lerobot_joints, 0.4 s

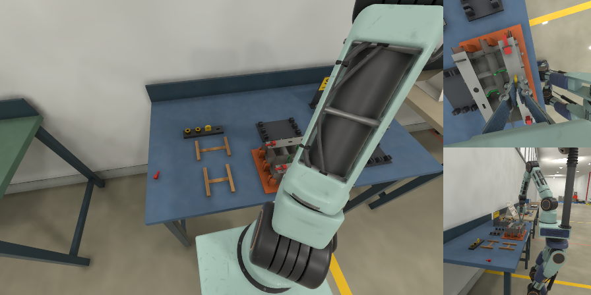R joints 33 28 -20 120 16 34 27, 296 -314 129, 0 0 -100, -100 2 0, 5. Torso joints 402. Base. Camera -8 121 728, 58 -12 -81, -20 -98 0
{"j1.pos": 32.6, "j2.pos": 27.9, "j3.pos": -19.9, "j4.pos": 120.4, "j5.pos": 16.2, "j6.pos": 34.2, "j7.pos": 27.2, "grip.pos": 4, "t1.pos": 401.5, "forward.pos": 0.0, "left.pos": 0.0, "turn_left.pos": 0.0}

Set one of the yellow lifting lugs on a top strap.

{"j1.pos": 32.6, "j2.pos": 27.9, "j3.pos": -19.9, "j4.pos": 120.5, "j5.pos": 16.2, "j6.pos": 34.0, "j7.pos": 27.1, "grip.pos": 15, "t1.pos": 401.4, "forward.pos": 0.0, "left.pos": 0.0, "turn_left.pos": 0.0}
